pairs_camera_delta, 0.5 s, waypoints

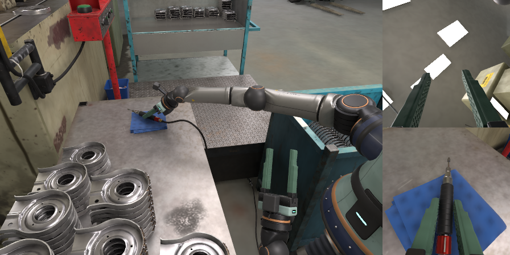R -194 -57 1163, -68 31 66, 48 -50 72, 23. L 218 65 637, 12 -98 14, -69 1 72, 50. Camera 1456, 0 -81 -59

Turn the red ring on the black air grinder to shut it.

R: position x=+0 y=+0 z=+1 rotation rx=+0.1 ry=+0.0 rz=+0.1 grip=-5 | L: position x=+0 y=+0 z=+0
